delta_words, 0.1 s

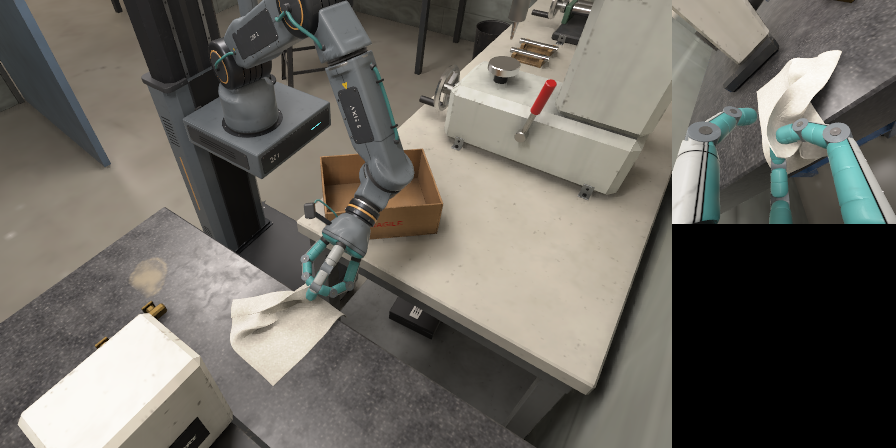R -58 638 429, -53 47 -70, -1 82 57, 23, tips 0 -43 147, 6 -4 131, -8 -3 131. Camera 771, -2 73 68, 100 3 0

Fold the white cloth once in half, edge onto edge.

R right 11 down 7 near 8 tipaway 2 ccw 2 tipleft 3 open 1t500500500i486500491m514499491
